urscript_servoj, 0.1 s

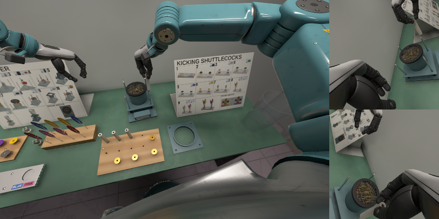R joints 113 34 -98 101 75 -60 46, 563 -81 247, 1 0 -100, 89 46 1, 7, tips 15 34 124, 21 55 125, 4 57 125. L joints 83 29 -44 68 76 -85 -24, 634 189 253, 0 0 -100, -59 80 0, 19, tips 15 -30 125, 21 -64 126, 4 -64 125. Torso joints 267. Base. Head -19 53. Camera 155 -24 533, 57 -20 -80, -33 -95 0
servoj([1.9765, 0.5917, -1.7074, 1.7616, 1.3145, -1.0448, 0.8050]) # right
rq_move(237) # right
set_thumb([0.015, 0.034, 0.124]) # right
set_index([0.021, 0.055, 0.125]) # right
set_middle([0.004, 0.057, 0.125]) # right
servoj([1.4538, 0.5074, -0.7663, 1.1925, 1.3285, -1.4750, -0.4270]) # left
rq_move(204) # left
set_thumb([0.015, -0.030, 0.125]) # left
set_index([0.021, -0.064, 0.126]) # left
set_middle([0.004, -0.064, 0.125]) # left
set_torso([0.267])
set_base([0.000, 0.000, 0.0000])
set_head([-0.3313, 0.9214])

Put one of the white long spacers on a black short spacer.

servoj([1.9742, 0.5883, -1.7121, 1.7689, 1.2915, -1.0415, 0.8200]) # right
rq_move(255) # right
set_thumb([0.016, 0.040, 0.123]) # right
set_index([0.021, 0.052, 0.124]) # right
set_middle([0.004, 0.054, 0.124]) # right
rq_move(203) # left
set_index([0.021, -0.065, 0.126]) # left
set_base([0.000, 0.000, -0.0001])
set_head([-0.3288, 0.9211])
